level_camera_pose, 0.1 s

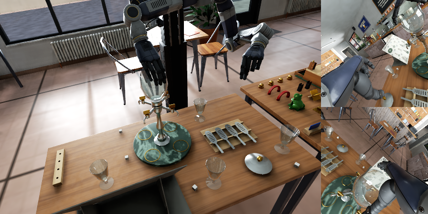R -61 369 696, -1 100 0, 45 0 -89, 96, tips 15 -28 114, 21 122 115, 4 122 115, -13 122 112, -29 118 91. L 312 433 735, -27 86 -42, 47 50 73, 48, tips 15 -4 124, 15 -89 125, 6 -43 74, -10 -40 66, -21 -39 59. Base. Camera 765, -6 61 79, 99 10 0
R485592424499600500545500411096t500500500i500500500m500500500r500500500l500500500 L578608434473586458547550573048t500500500i500500500m500500500r500500500l500500500 B500500500

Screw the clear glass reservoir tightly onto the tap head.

R484592424500600500569500428096 L578608434473587458547550573047
